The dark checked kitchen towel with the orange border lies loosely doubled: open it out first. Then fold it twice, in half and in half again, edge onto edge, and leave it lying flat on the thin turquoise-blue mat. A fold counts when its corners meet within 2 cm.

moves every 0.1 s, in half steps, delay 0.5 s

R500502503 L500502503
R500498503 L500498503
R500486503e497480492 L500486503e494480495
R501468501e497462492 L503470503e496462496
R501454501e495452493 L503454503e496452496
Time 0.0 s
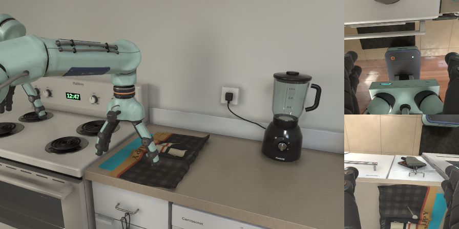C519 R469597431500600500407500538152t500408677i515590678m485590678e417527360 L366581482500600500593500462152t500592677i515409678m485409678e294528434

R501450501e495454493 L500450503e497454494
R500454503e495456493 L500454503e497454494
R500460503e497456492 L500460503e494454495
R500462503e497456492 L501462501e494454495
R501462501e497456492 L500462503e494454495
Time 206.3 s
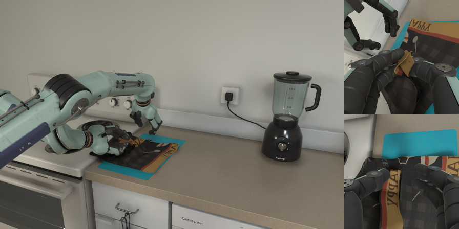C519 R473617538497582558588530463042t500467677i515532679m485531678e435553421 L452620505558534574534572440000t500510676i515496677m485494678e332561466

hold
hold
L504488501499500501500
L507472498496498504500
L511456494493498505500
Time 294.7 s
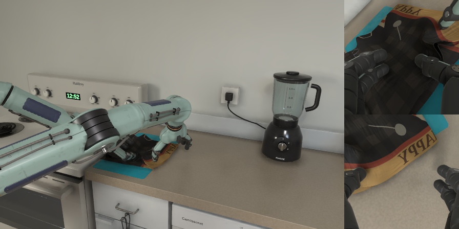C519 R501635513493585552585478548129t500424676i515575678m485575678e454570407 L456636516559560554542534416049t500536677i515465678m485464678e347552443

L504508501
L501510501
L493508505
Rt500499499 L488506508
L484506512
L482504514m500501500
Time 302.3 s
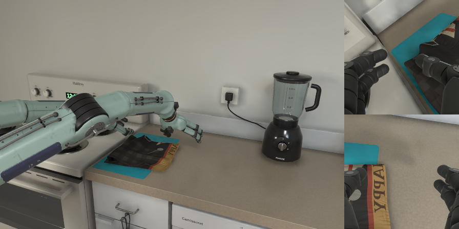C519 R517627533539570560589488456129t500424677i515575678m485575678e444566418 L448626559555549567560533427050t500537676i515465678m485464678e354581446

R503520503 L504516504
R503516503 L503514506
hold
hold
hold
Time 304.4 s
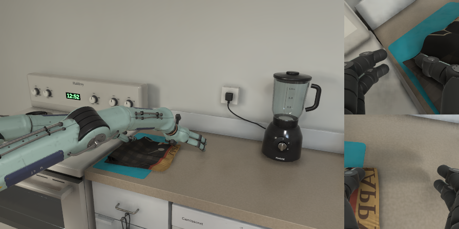C519 R522637535543566562587486454131t500421676i515575678m485575678e444574420 L448637563557547567560532427050t500537677i515465678m485464678e352590451

R504510504t500505501 L503504506t500500499
hold
Rt500505501
hold
Lt500499500
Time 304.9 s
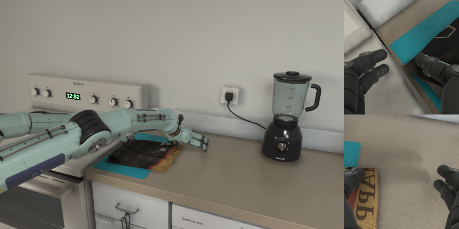C519 R524638534543566562588486454131t500421676i515575678m485575678e445576420 L447637564557547567560532427050t500537677i515465678m485464678e352588451

Rt500505502
R504510504
Rt500504501
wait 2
R503510506 L504498504
R500510506 L503488503
R500508506 L503474503
R502506504t500501501 L504464501
R503494506 L504458498
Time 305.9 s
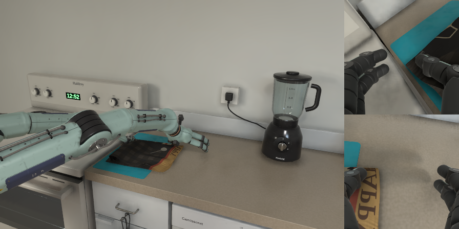C519 R524638534543566562588486454128t500424677i515575678m485575678e445576420 L447637564557547567560532427050t500537676i515465678m485464678e352588451

R502482504t500501500 L501456493e510452477
R501466501t500500499 L495462482499502504500e511442461
R498458496t500498499 L489464468498502509500e513430453
R492452488496500502500 L481466453495502512500
R483452480493500505500t500498500 L477464442492502515500
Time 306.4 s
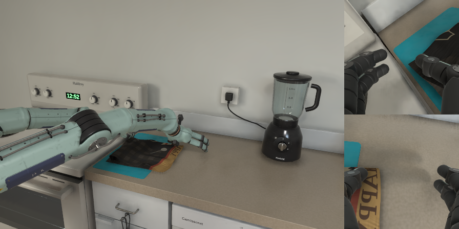C519 R524637534543566562587486454127t500425678i515575678m485575678e445576420 L447629563557547567560532427050t500537676i515465678m485464678e352582449

R475452474493498507500e505428462 L476470435492500515500
R467458468491496510500e506430457 L473476432491498513500
R463464464488496513500e502434459 L472484429489498512500
R459468462485494513500e500442462 L470486429489498512500
R457468464485494513500 L470488429489498512500
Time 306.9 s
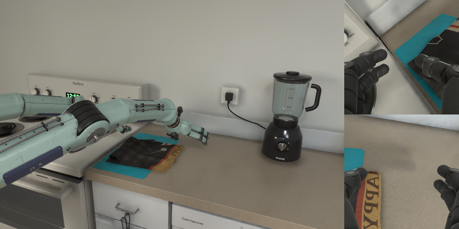C519 R522626531543568560588485454128t500424677i515575678m485575678e444565417 L443619553555553565556534425050t500537676i515465678m485464678e355565438

R460470464487494515500 L472488429489498512500
R462474468488494513500 L474490436491498510500
R469478472489496512500 L476490446492498509500
R481488483493498507500 L486496468493498507500
L495500490
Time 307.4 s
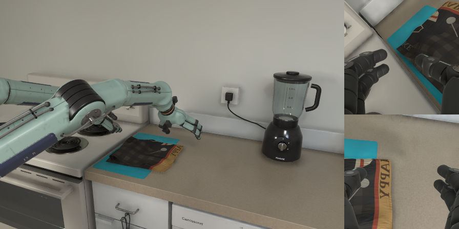C519 R511615521534577554591489459129t500423677i515575678m485575678e445551408 L435614534549563561553533422050t500537676i515465678m485464678e355549420

L500506503
hold
R500502503
hold
hold
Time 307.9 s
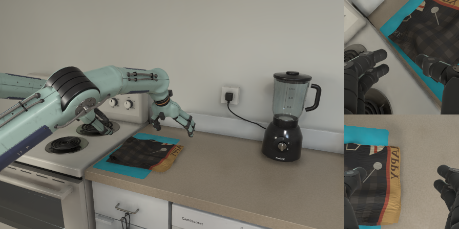C519 R504610514526583550592494462129t500423677i515575678m485575678e444544404 L430611521544569557552532421050t500537676i515465678m485464678e355544409

R500504503
hold
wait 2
R504520501500502497500 L512512522501500499500e509516505
R510536501501504496500 L523522543504498496500e514532523
R514548502501504493500 L534532561504498493500e515546543
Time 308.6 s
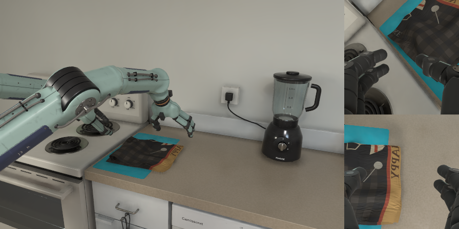C519 R504610514526583550592494462129t500423677i515575678m485575678e444544404 L430611522544569557552532421050t500537676i515465678m485464678e355544409

R516550501502504491500 L539532567504498493500e512552552
R513550498502506491500 L539532570504498493500
R513552498504506493500 L540534569505498491500
R510552501503504494500 L535544559505498491500
R509548502501502496500 L528548544504498493500
R504540501 L518550527
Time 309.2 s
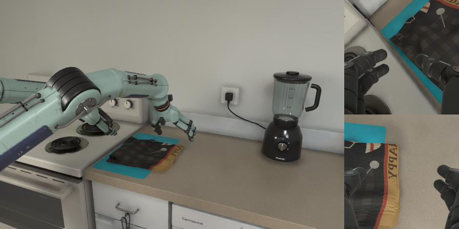C519 R506616514529582549591492460129t500423677i515575678m485575678e444545404 L434614529545567559554532422050t500537676i515465678m485464678e357551415

R503536500 L512550516
R504532501 L509548508
R501530501 L507540507
R500526503 L506532505
R499524504 L504524504
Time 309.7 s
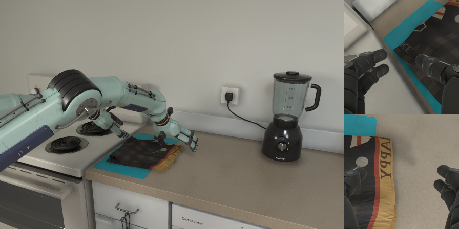C519 R509629513536579550589487456129t500423677i515575678m485575678e444547406 L444625545547562562558531425050t500537676i515465678m485464678e359571432

R500520503 L504518501
R501514501 L501516501
L495510506
R503510503 L489508509
L486504509
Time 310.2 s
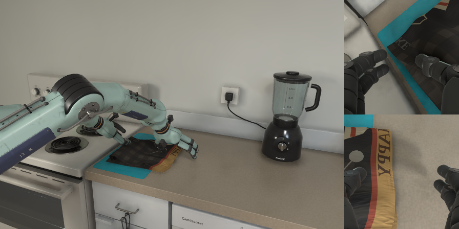C519 R509636513536578550589487456129t500423677i515575678m485575678e445550407 L445635546548562562558531425050t500537676i515465678m485464678e360577434

R504508501 L486504509
L488504511
R504508501 L486506509
Rt500501500 L486506509
R504508501 L486504509t500499500
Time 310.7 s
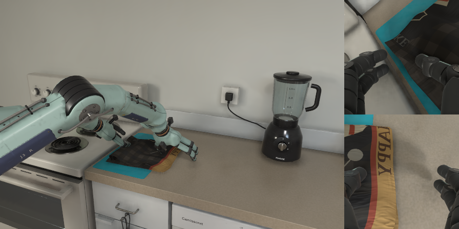C519 R509638513536578551589488456129t500423677i515575678m485575678e446550407 L444637546548562562558531425050t500537676i515465678m485464678e359575434

Rt500502500 L491506510
hold
Rt500503501
hold
Rt500504501
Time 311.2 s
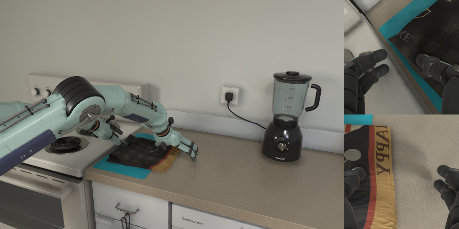C519 R509638513536578551589488456131t500421676i515575678m485575678e446551407 L440637548548562562558531425051t500538677i515465678m485464678e358571435

Lt500499500
hold
Rt500504501
R504508501
Lt500499501
Rt500504501
Rt500505501
Lt500499500
L503500503
R501508501 L503492503t500499499
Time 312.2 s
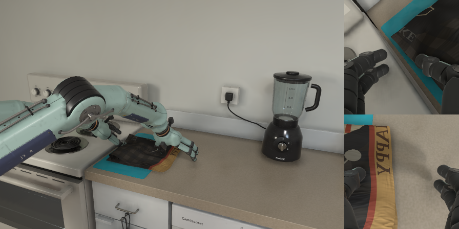C519 R509638513535578551589488456130t500423677i515575678m485575678e446551407 L439637548548562562558531425050t500537677i515465678m485464678e358571435

L503480503e502488486
R503506503 L503468503t500500499
R503498503 L500460500
R503486503 L496456496t500501500
R500470503t500502500 L488460489
R497452503t500498500 L481466480500502503500
R486440504t500497500 L470470473
R471432509499500501500 L464472468502502504500
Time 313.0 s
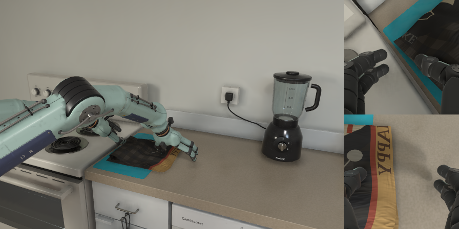C519 R509638513535579551589488456128t500424677i515575678m485575678e446551407 L439631548548562562558531425049t500536676i515465678m485464678e358569434

R451432515497498503500e479454484 L460472464503504503500
R437438521497496506500t500499500 L457476458500506503500e464408465
R430444523497496506500 L454480456499506501500
R428446523497496506500 L452484454499506501500
R437454519497496506500 L458490460499506501500
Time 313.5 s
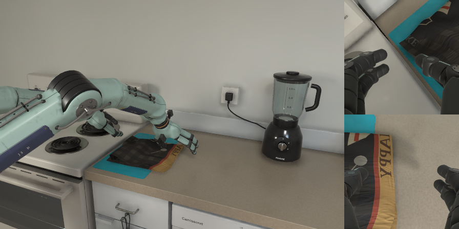C519 R507626513536578550589487456128t500425677i515575678m485575678e442543405 L434621543548562562557532424050t500536676i515465678m485464678e355554427

R454468515 L472494472
R472480513499498504500 L482500484499504501500
R476484511 L485502487e455464516
R475482510497498503500 L480502487497502500500e444464532
R469480510497498503500 L481498483e426462549
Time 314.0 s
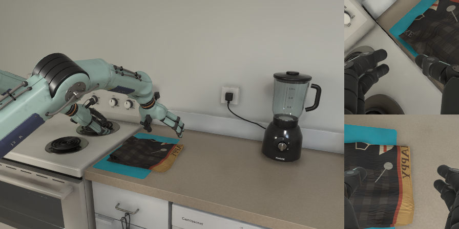C519 R490609518531581550591490459129t500423677i515575678m485575678e436534404 L422614531550562561552534422050t500536676i515465678m485464678e342531425

R465474514499498504500 L476492479500504500500e412458555
R460470518499498504500 L475492474500506500500e423464538
R472478510 L484492482e451476518
Le480488504
R503506503
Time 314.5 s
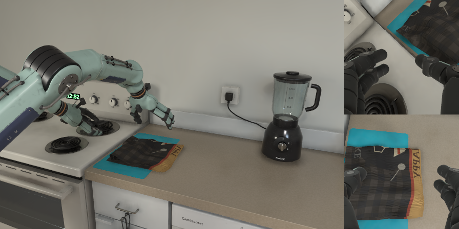C519 R482603520528582549592492461129t500423677i515575678m485575678e433532405 L417613525552562559550534420050t500536676i515465678m485464678e328522433

hold
hold
hold
hold
L499504501
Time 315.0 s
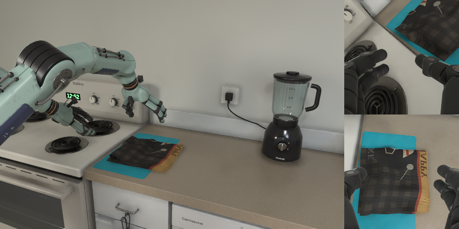C519 R475598522526583549592494462129t500423677i515575678m485575678e430530405 L413611521553562558548534419050t500536676i515465678m485464678e318518439

hold
hold
hold
R504506498 L501504501
R515514484501500499500 L508512491501500499500
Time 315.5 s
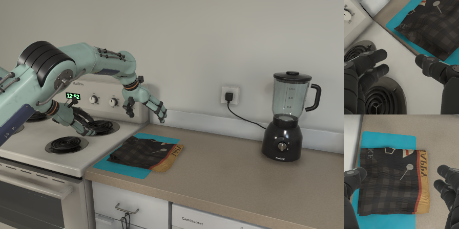C519 R475598522526583549592494462129t500423677i515575678m485575678e430530405 L413611521553562558548534419050t500536676i515465678m485464678e318518439

R530526467 L517520478504500496500
R544536451501502496500 L524526471505500491500
R548542444501504496500 L527528468507500490500
R549542440501504496500 L528530463507500490500
R549544437501502496500 L529532459507500490500
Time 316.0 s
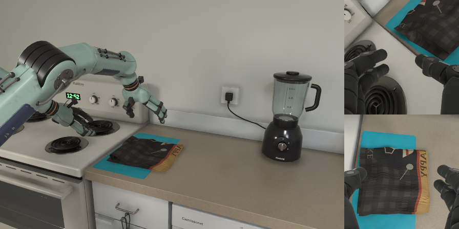C519 R475598522526583549592494462129t500423677i515575678m485575678e430530405 L413612521553562558548534419050t500536676i515465678m485464678e318518439

R551544438501502496500 L529536462507500490500
R551544438501504496500 L528538466507500490500
R551544438501504496500 L527536470505502491500
R549546440501504496500e516496461 L524538473504502493500
R547548442501504496500 L522538482
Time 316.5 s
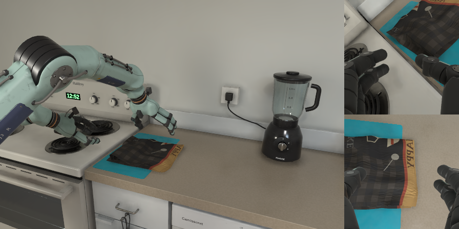C519 R488608506530581550591491460129t500423677i515575678m485575678e435526394 L420618511558554561551535421050t500536676i515465678m485464678e317523448

R540552450501502496500 L518538489
R528560466 L515534495500500500500
R516566479 L514530496
R507562490 L513528498
R505552494 L510526498
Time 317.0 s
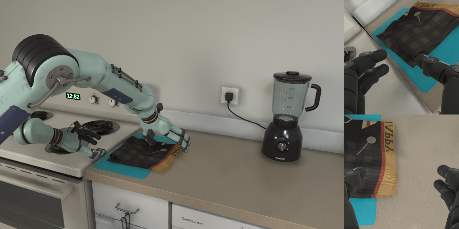C519 R501620489535579550589488456129t500423677i515575678m485575678e440526385 L426627503562547563553534423050t500536676i515465678m485464678e324530450

R503538497 L506518497
R500530500 L503510500
R500522503
R501516501 L500504503
R501516501t500499499
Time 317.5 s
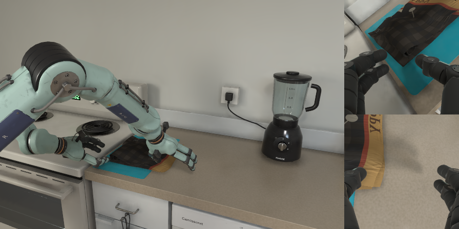C519 R505633483536578550589487456129t500423677i515575678m485575678e442529386 L430634501562547563553535423050t500536676i515465678m485464678e328535451

hold
hold
hold
R501510501 L509508517
R501508501 L518510530
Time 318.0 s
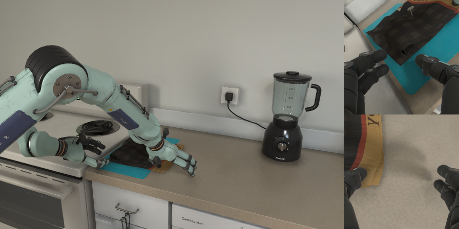C519 R505638483536578551589488456129t500424677i515575678m485575678e443531388 L430635501562547563553534423050t500536676i515465678m485464678e330537451

L519508536
Rt500499500 L516504533
L511502526501500499500
R502508504 L510504522
L507502519503502497500
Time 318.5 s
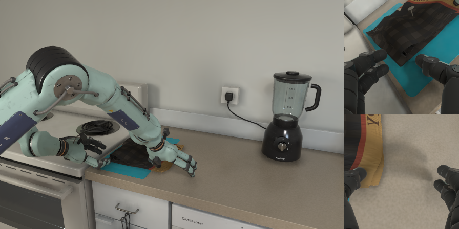C519 R505638483536578551589489456129t500424676i515575678m485575678e443531388 L431636503562547563553535423050t500536676i515465678m485464678e330537451

L507500519503502497500
L507500519501502496500
L508500518503502494500
L506500514
Rt500499501
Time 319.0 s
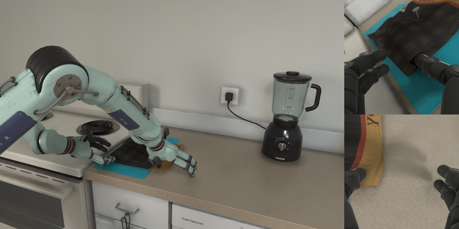C519 R505638483536578551589488456129t500423676i515575678m485575678e443531388 L435636510562545564553535423050t500536676i515465678m485464678e331541454

hold
hold
hold
L500506503
hold
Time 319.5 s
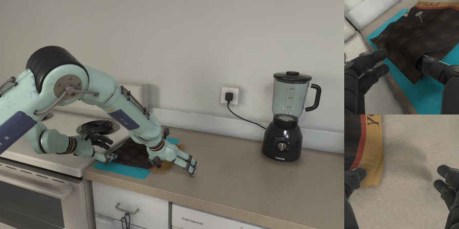C519 R505638483536578551589488456129t500423676i515575678m485575678e443531388 L436635513565542564553535423050t500536676i515465678m485464678e330543457

L502506504
Rt500499499
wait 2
L500496506501502499500
L499490507504502496500
L496484510504502496500
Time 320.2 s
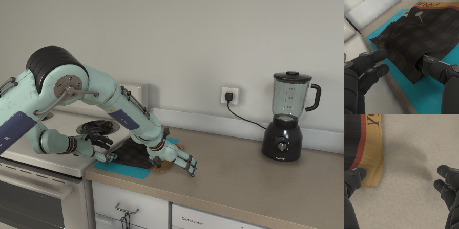C519 R505637483536578551589488456129t500423677i515575678m485575678e443531388 L436635513565542564553535423050t500536676i515465678m485464678e330544457

L493484510503502497500
L488486513
L482496514501500499500
L479506514
Rt500500501 L478512512
Rt500500501 L479518511
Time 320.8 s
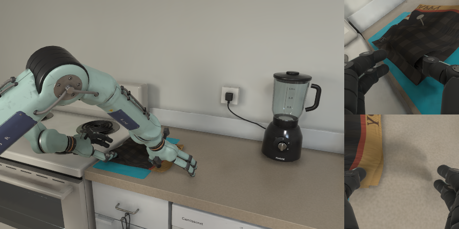C519 R505638483536578551589488456129t500423676i515575678m485575678e443531388 L435633514566540564553535423050t500536676i515465678m485464678e329543458

Rt500500501 L481524512
Rt500500499 L488522511499500501500
Rt500500499 L490518508497500503500
L496512504
hold
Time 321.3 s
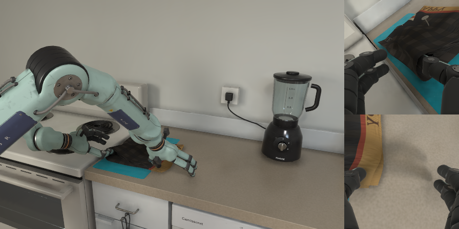C519 R505637483536578551589488456129t500423677i515575678m485575678e443531388 L430632517567538564553536423050t500537677i515465678m485464678e324542461

hold
hold
L501506496
L501510490
L499510483
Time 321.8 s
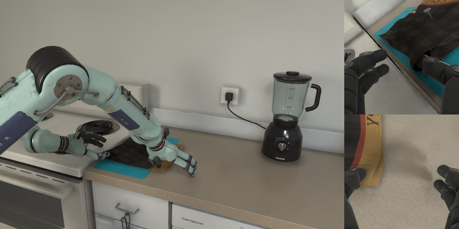C519 R505638483536578551589488456129t500423676i515575678m485575678e443531388 L427635518566539564553535423050t500537677i515465678m485464678e323543463

Rt500499501 L496508478
L491504471
L491504468
L500502465
L511504464
L521502468
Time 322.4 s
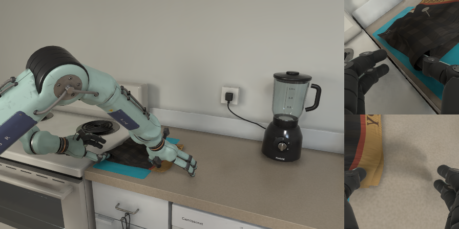C519 R505638483536578551589488456129t500423676i515575678m485575678e443531388 L427636516566540564553535423050t500537677i515465678m485464678e323543462

L523504475
L515504487
hold
L503504503
Rt500500499
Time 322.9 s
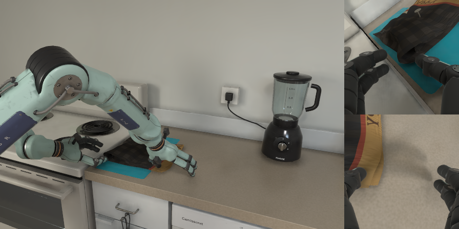C519 R505637483536578551589488456129t500423677i515575678m485575678e443531388 L427636506566539564553535423050t500537677i515465678m485464678e326540458

hold
hold
R501498501 L503482506497498506500
R501486501 L508462512496496510500
R506472500 L518450527492492515500
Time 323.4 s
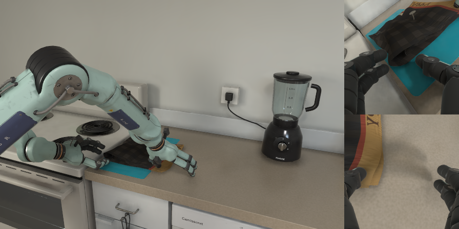C519 R505638483536578551589488456129t500423677i515575678m485575678e443531388 L429636503566540564553535423050t500537677i515465678m485464678e327541457

R510460501 L525458541488490519500
R507464501 L528470544488492516500
R497472506 L524490536489494512500e526494459
R491478510 L519502533492496509500e529502465
R491478510 L519502533493496510500e526508475
R489478509 L519502533493496510500e519514491
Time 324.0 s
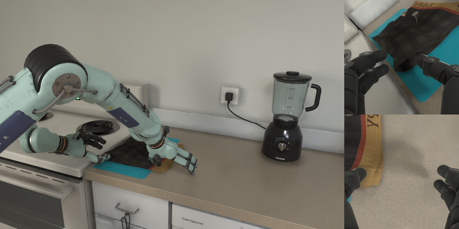C519 R505634483536578551589487456129t500423676i515575678m485575678e443530387 L431630506562545564553537423050t500537677i515465678m485464678e327535452

R475472518 L512518522493496507500
R460464529e474474498 L504532514495496506500
R459464533e475476501 L496540507
R466474529e479482502 L493536507
R481488518e486488501 L495532506
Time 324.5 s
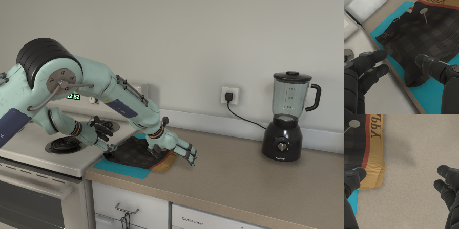C519 R505625483537578550589487456129t500423676i515575678m485575678e440526384 L437626516552558563553536423050t500537677i515465678m485464678e336536443

Re493492496 L495528506
L496522504
L497520503
hold
Lt500501500
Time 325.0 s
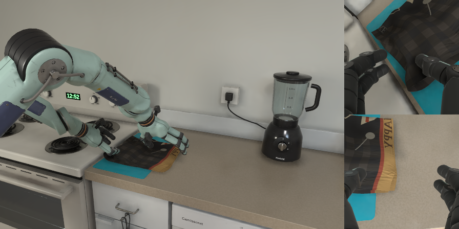C519 R496617489536578550589487456129t500423676i515575678m485575678e436523385 L437632519549562562553535423050t500537677i515465678m485464678e338540444

L500496503
L500480503
L502460507
L503446511
L509454517
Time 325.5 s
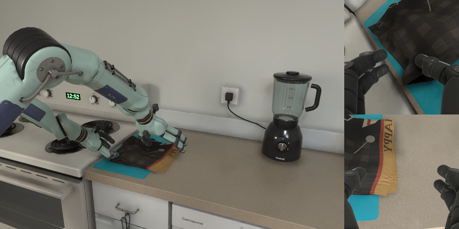C519 R495617490536578550589487456129t500423676i515575678m485575678e435522385 L436636519549561562553535423049t500536676i515465678m485464678e339542445

L512468519
L511484515
hold
L502502504
hold
